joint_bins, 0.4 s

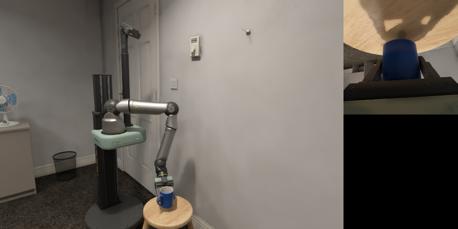R joints -52 86 -10 112 55 -48 27, 441 138 512, 71 -30 -64, 39 92 0, 77. Torso joints 461. Base. Camera 1318 -518 1202, -77 61 -17, 62 79 0

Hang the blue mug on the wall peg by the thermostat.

126 120 127 136 126 127 127 156 128 128 128 128
